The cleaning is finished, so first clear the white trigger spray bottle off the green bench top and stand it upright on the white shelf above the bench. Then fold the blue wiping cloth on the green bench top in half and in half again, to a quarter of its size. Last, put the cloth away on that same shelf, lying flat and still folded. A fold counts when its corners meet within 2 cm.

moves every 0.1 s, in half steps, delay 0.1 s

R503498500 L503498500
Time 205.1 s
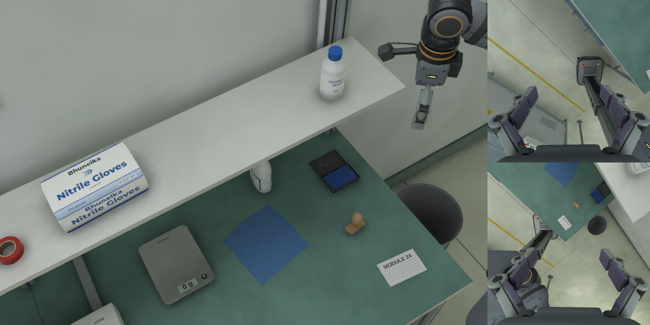C555 R580697424500600500527500596106e652671402 L509737255500600500527500596106e583669223

R503504500 L503504500
R503518500e499518502 L501518498e497518500
R503536497e500536500 L501536498e498536499
R503550497e500550500 L503550497e498552499
R503550497e498552499 L501550498e500552500
R503540500e497544497 L504542498e502546504
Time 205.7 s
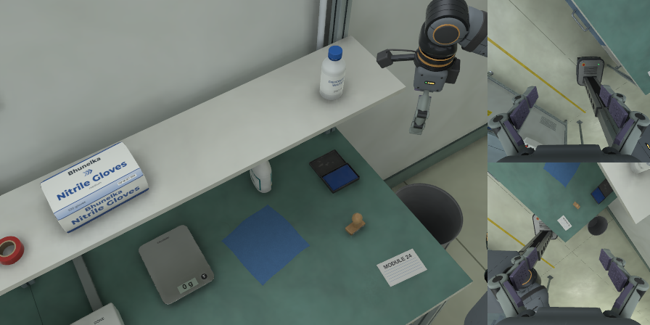C555 R580702424500600500527500596106e652676403 L509742255500600500527500596106e582674222

R503522500 L503524500
hold
R504500498
hold
hold
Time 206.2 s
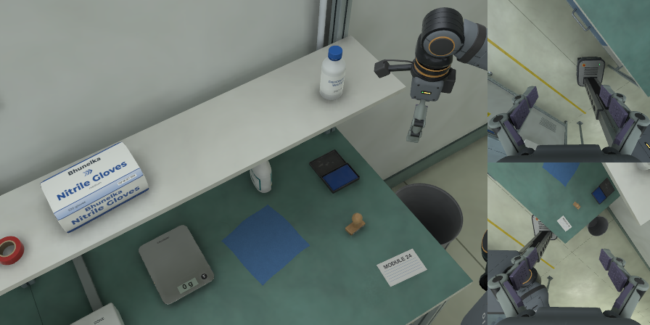C555 R580708424500600500527500596106e652682402 L509748255500600500527500596106e583679223

hold
hold
R502504501
R502514510501504498500
R503530524502508494500
R503548539504512493500
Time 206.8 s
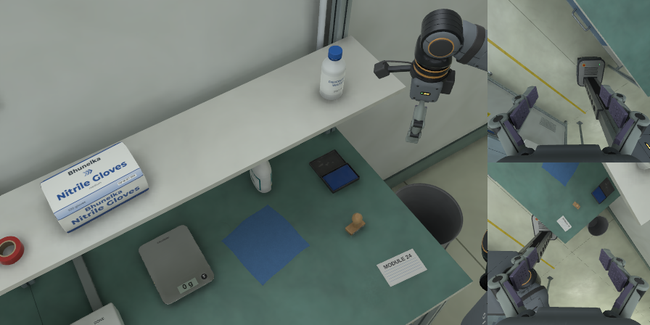C555 R580709425500600500528499596106e652683403 L509748255500600500527500596106e582679223

R500568552506514490500 L503498500
R497588563507516488500
R493606567510518488500
R487620568513520488500
R481634563518522491500
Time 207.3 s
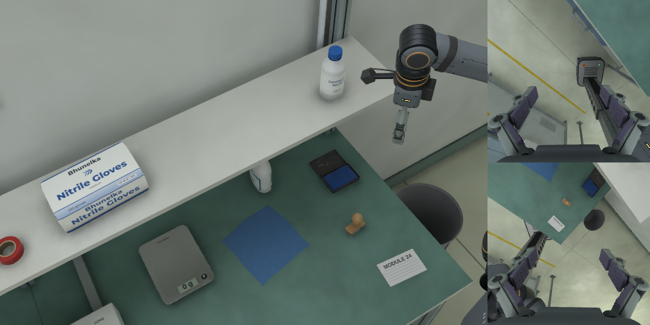C555 R579726437509600504539493592106e651692416 L509748255500600500527500596106e582679222

R474642556519522495500
R465648544521520500500
R456648531522520505500
R447644516524520512500
R439636501523520519500
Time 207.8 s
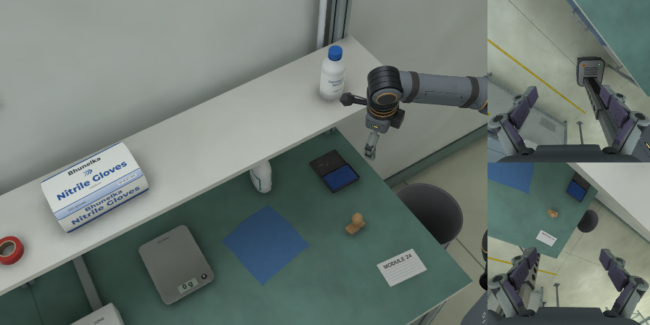C555 R572758448512598515553481583106e645717434 L509748255500600500527500596106e583679222

R435624487522522524500e467636524
R434608476518522528500e468618510
R437592466514522530500e472622502
R441576461510520532500e470620493
R447560461508520531500
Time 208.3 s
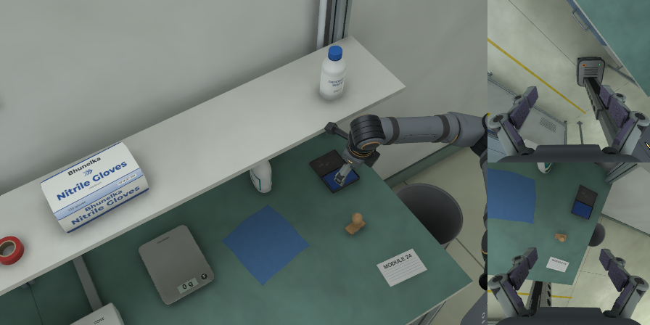C555 R558782445499596527569481570106e638746439 L509748255500600500527500596106e583680222

R454546464507518529500
R465534468503514524500
R475522474502512520500
R486512483
hold
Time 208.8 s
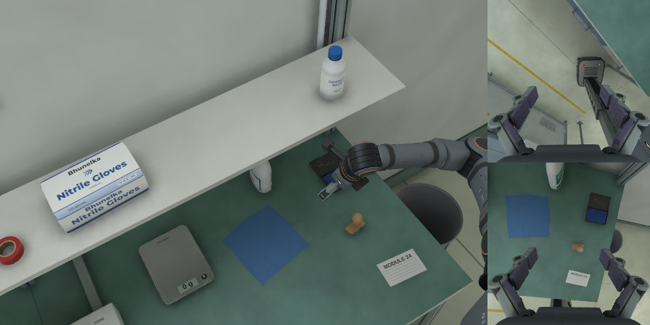C555 R549791439485594532579492561106e633765437 L509748255500600500527500596106e583680223

R498500496500500503500
hold
hold
hold
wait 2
R506498500
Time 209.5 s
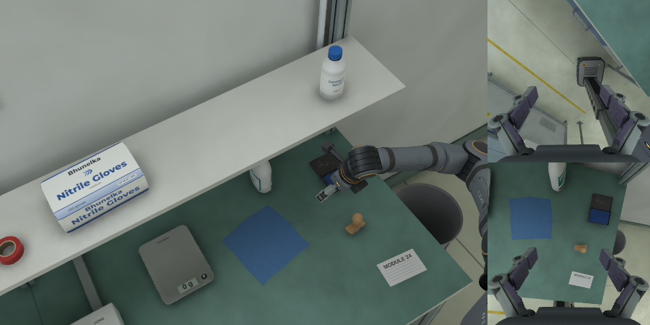C555 R548792438483593532579493560106e632767436 L509748255500600500527500596106e583680223

R507496498
R507496498
hold
hold
R490518512505502507500
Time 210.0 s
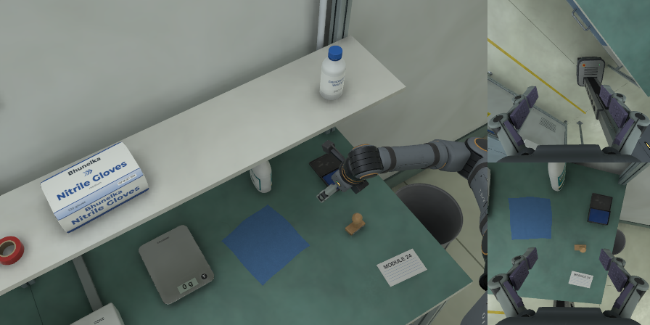C555 R549792438483593532579493560106e633765436 L509748255500600500527500596106e583680222

R471538528511504512500
R451564545517506520500
R438578555521508525500
R430588561524510528500
R427590562528512529500
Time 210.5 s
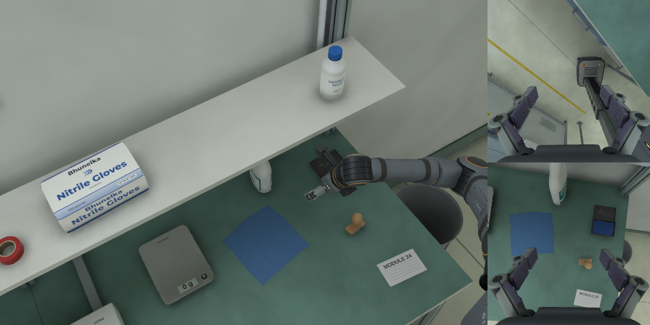C555 R540803446475588541582497557106e631777431 L509748255500600500527500596106e583680223

R427590559532512527500
R427590556535514527500
R425590555536514525500
R422588555539514525500
R421584554542514522500
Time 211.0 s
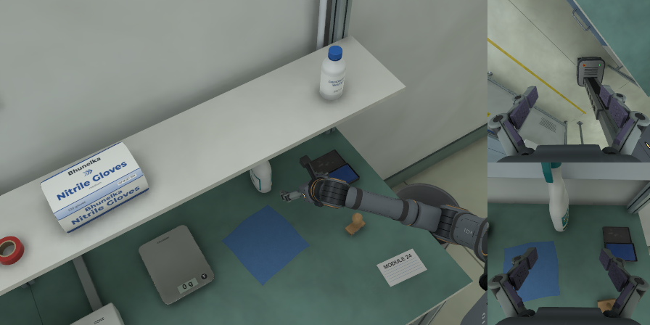C555 R524822459465571561588501548106e622801411 L509748255500600500527500596106e583680223

R424578553543512520500
R434564544538508517500
R449548533531506513500
R470526517519502508500
hold
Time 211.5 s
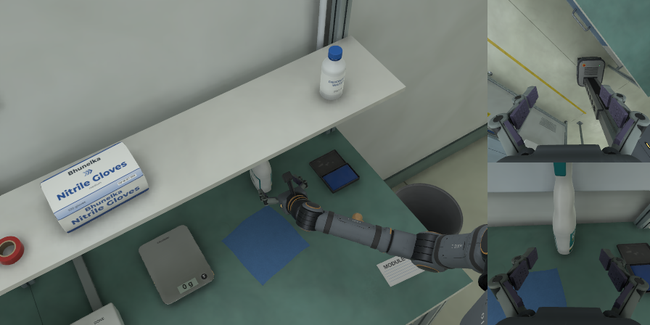C555 R509837470464548580591500541106e607808395 L508748255500600500527500596106e583680222

hold
R503498500
hold
R499500504500500500497
R490502518
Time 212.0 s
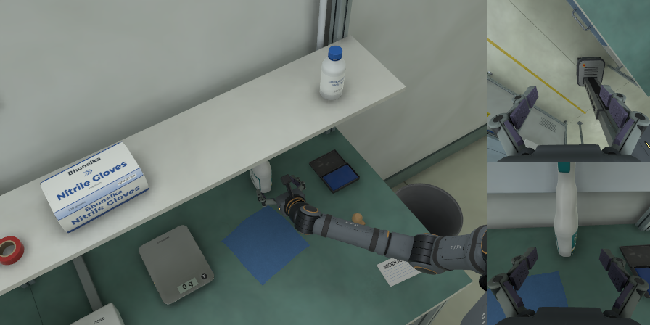C555 R508838470463546581591500541106e605808394 L509748255500600500527500596106e583680222

R482508534
R475512552500500500494
R470516561500500500492
R467518567
R466518565500500500497
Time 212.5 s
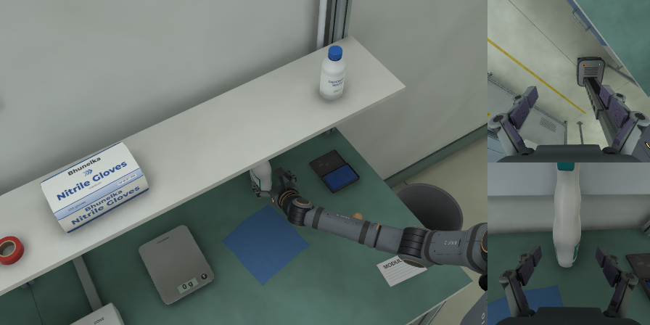C555 R503841480464545581591500541095e598804397 L509748255500600500527500596106e583680222

R470516561
R474512549
R485506530
hold
hold
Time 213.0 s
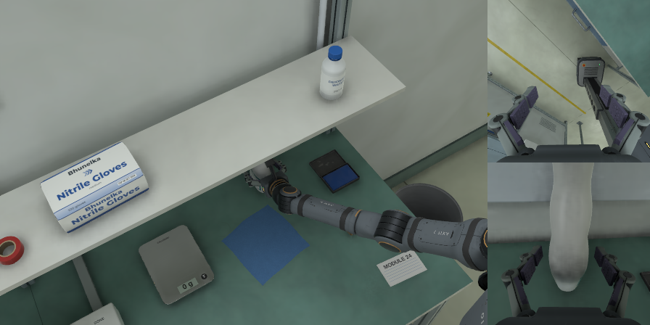C555 R497844491464545581591500541092e583791402 L508748255500600500527500596106e583680222

R504496498500500500460
R504496498500500500460
R503496497500500500460
hold
R503498497500500500460
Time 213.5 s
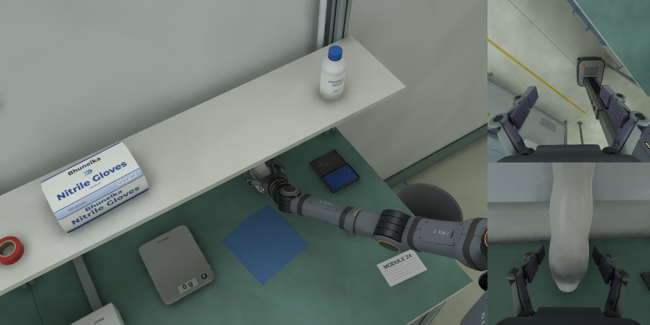C555 R497844491464545581591500541081e582790402 L509748255500600500527500596106e583680222

R504498498500500500460
R504496498500500500460
R504496498499500502490
R504494498499500502490
R505482497499500502490
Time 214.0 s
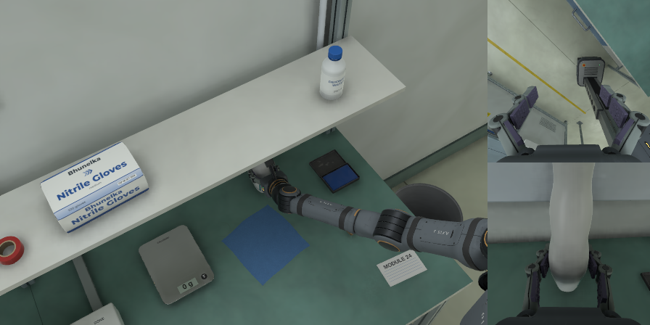C555 R497844491464546581591500541056e582790402 L509748255500600500527500596106e583680222

R506470492
R505458491
R506452490
R506458492
R505470494
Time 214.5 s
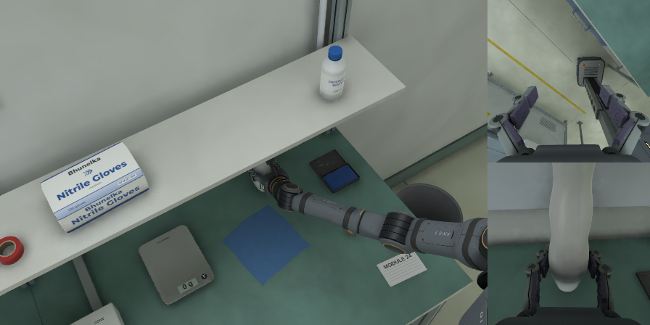C555 R498840490464547581591500541056e586794402 L508748255500600500527500596106e583680222

hold
hold
hold
hold
hold
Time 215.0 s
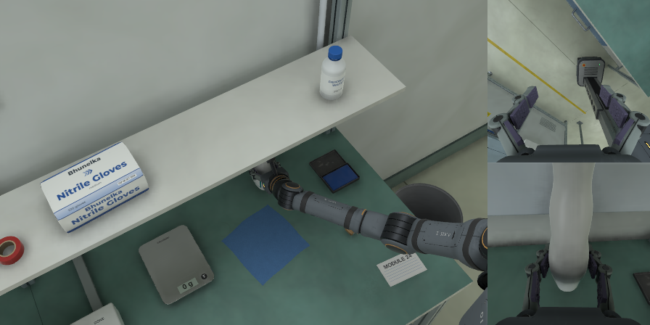C555 R498838490464546581591500541056e588795402 L508748255500600500527500596106e583680222

R505490494
R504488493
R502488494503500500500
hold
hold
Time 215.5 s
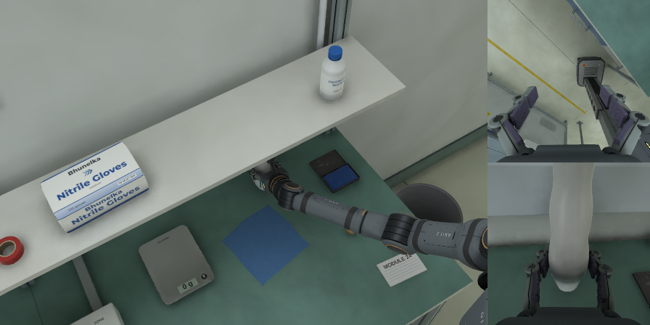C555 R498838489464546581591500541056e588795402 L508748255500600500527500596106e583680222

hold
R510486469502496501500
R515478439502492501500
R522470406502486501500
R526462386502484501500
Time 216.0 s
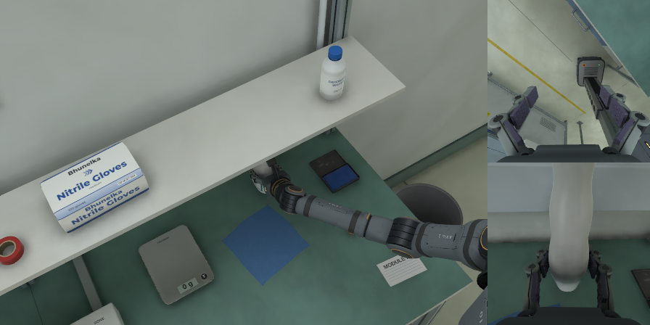C555 R499836482461546580590500544056e595801399 L508748256500600500527500596106e583680222

R529460375502482501500
R529458373502482501500
R529456373502480501500
R530452374500478500500
R533448377500478500500
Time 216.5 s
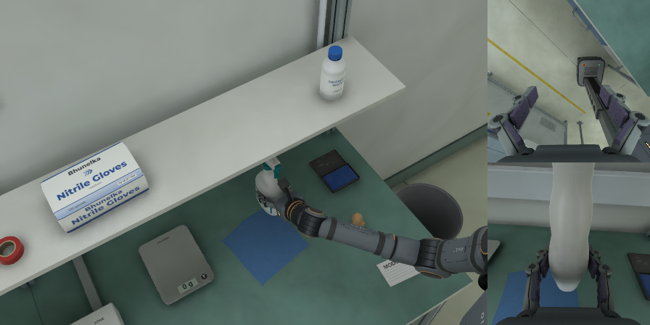C555 R505828455449545573582500557056e612811389 L508748255500600500527500596106e583680222

R535442381502478501500
R534434382502478501500
R531428385502476501500
R528416393500476500500
R523408402500476503500
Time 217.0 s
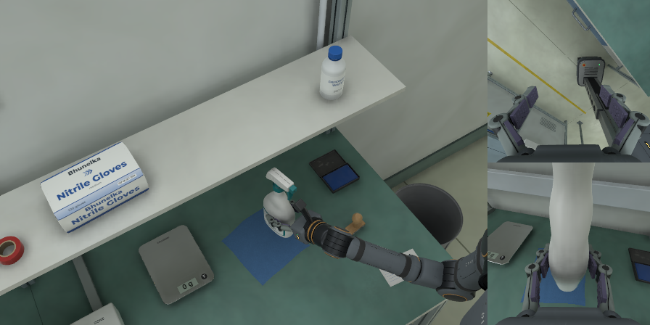C555 R511816432439545565573499569056e621815378 L509748255500600500527500596106e583680222

R515394414500476503500
R509384427500478503500
R498374441499478502500
R489368454499480502500
R480364465499482502500
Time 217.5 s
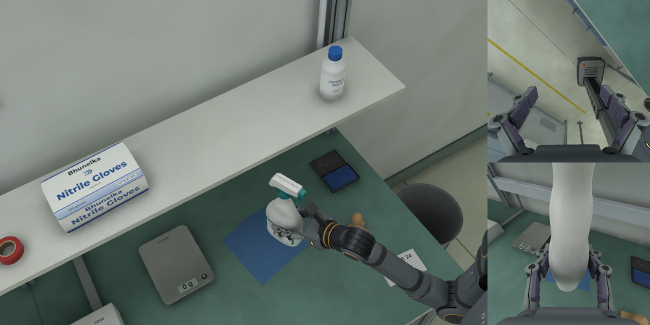C555 R513794415429546554561499580056e618816365 L509748255500600500527500596106e583680223

R476362472500484503500
R471362478500484503500
R469362481500486503500
R465364486500488503500
R461364491502490504500
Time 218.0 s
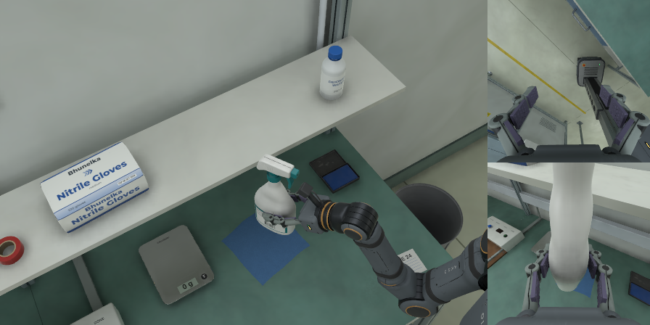C555 R507766410424547545551500586056e594809368 L508748255500600500527500596106e583680222

R456368497502492504500
R449370502502494504500
R441376511
R434382520
R425396533
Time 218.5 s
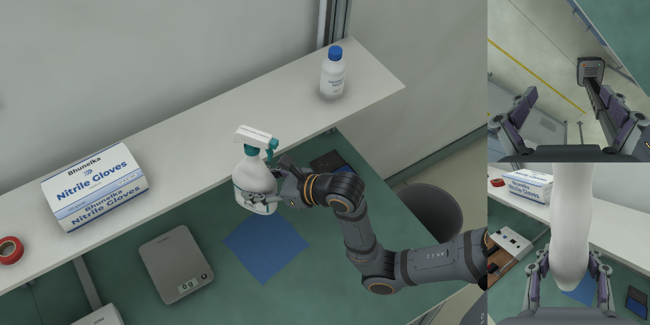C555 R495740411422547542547500588056e570791375 L508748255500600500527500596106e583680222

R417412545
R409432559502502504500
R405452569
R401472577503504503500
R402488579502504504500
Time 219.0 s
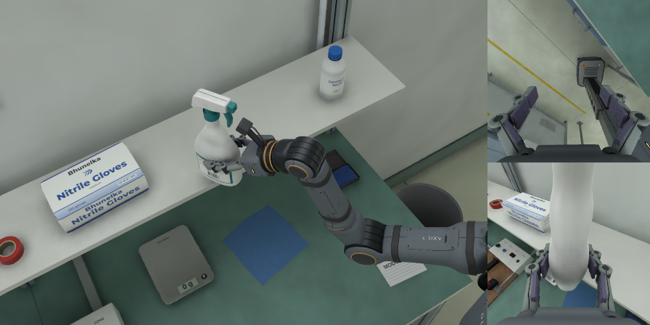C555 R475725422422547542548500588056e559770385 L508748255500600500527500596106e583680222

R403502581502504504500
R409512577502504504500
R430526561
R455536541
R482540519
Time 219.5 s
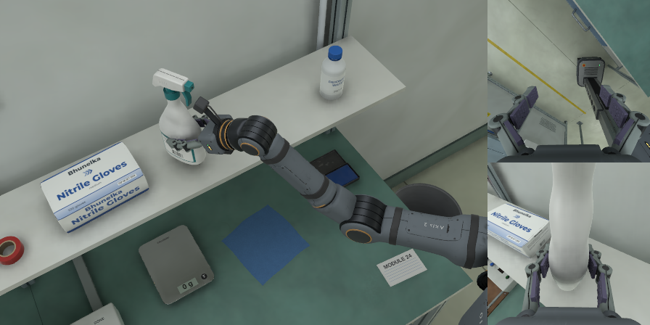C555 R454728439424547545550500586056e557754392 L508748255500600500527500596106e583680222

R496534505
R504522498
hold
hold
hold
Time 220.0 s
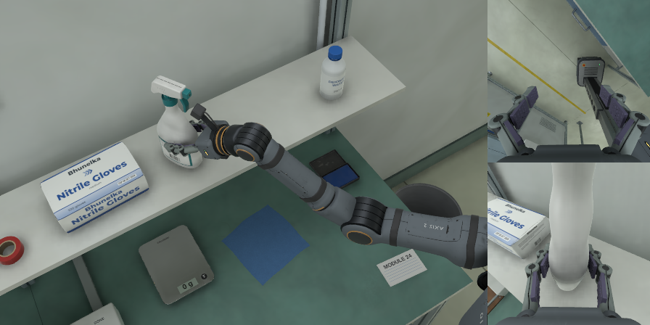C555 R452735440423545545550500586056e558757392 L508748255500600500527500596106e583680222

hold
hold
R506498500
R507500501
hold
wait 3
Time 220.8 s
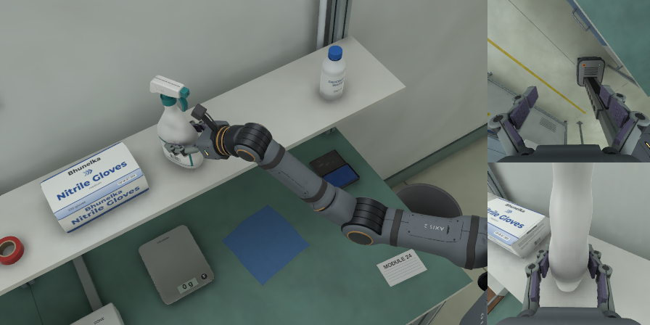C555 R452735440423545545550500586056e558758393 L508748255500600500527500596106e583680222

R503500500498502499532
hold
hold
R504500501
hold
hold
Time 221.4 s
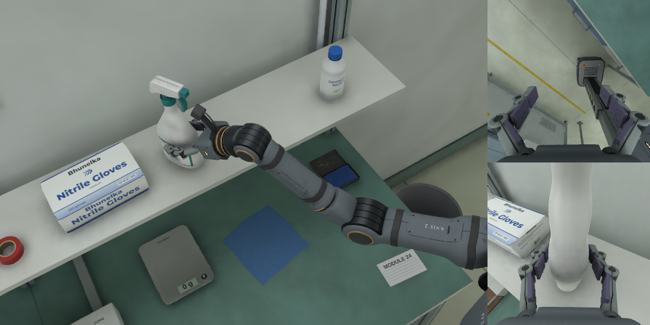C555 R452735440424546545551500586081e558757392 L509748255500600500527500596106e583680222

R506498500
R522494490
R545490475
R572486458
R591482448
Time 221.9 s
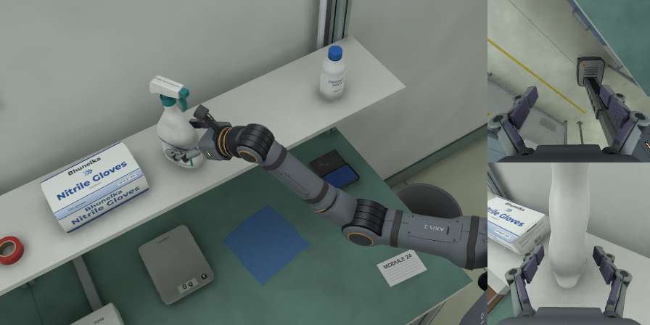C555 R455735439424546545551500586088e558760392 L508748255500600500527500596106e583680222

R603490440503496497497
R604502436503490490494
R598528431507480482500
R592550428508474475491
R585572430510468469500
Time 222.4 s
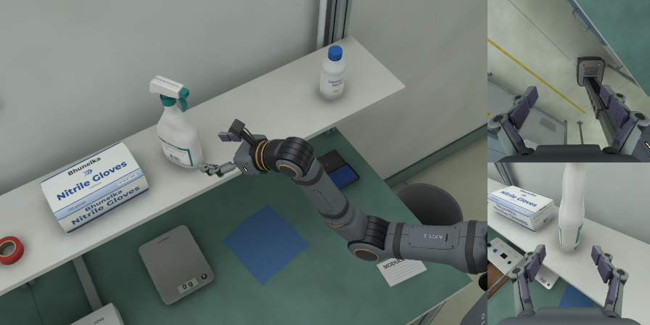C555 R475734426423547543546496588082e563774389 L509748255500600500527500596106e583680222

R581584435510466467496
R573596444508466465500
R566606453508466465496
R558616468507468464500
R551624483507468464496
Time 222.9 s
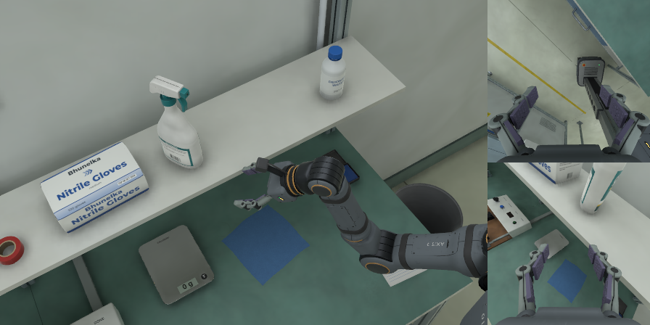C555 R491752412426561529522481596071e571788387 L509748255500600500527500596106e583680222

R544628498507470464500
R540630508507470461496
R537628518507472461500
R536626525504474461497
R534624531504474461500
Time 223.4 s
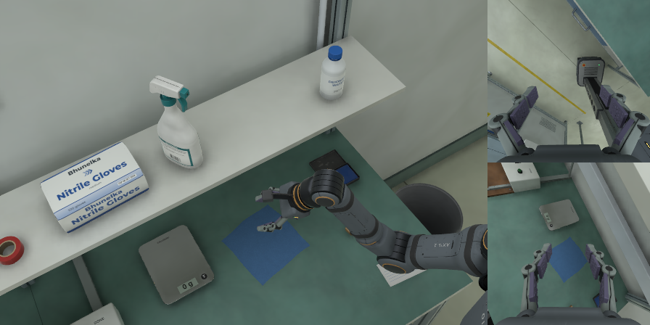C555 R500779411440578518494473596063e584798392 L509748255500600500527500596106e583680222

R534622537503474463496
R536620541503474463500
R539620543503474463497
R541618548501476464500
R542614549500476466497
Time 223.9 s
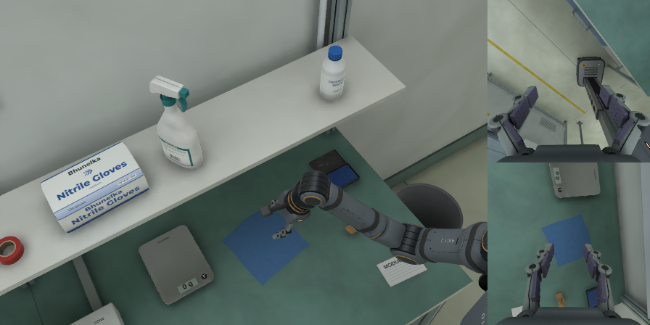C555 R508809420464593510466477591054e595801400 L509748255500600500527500596106e583680222

R544612553500476466500
R546610554497474466500
R546608557497474466500
R548602558496476468500
R543588552496478473500
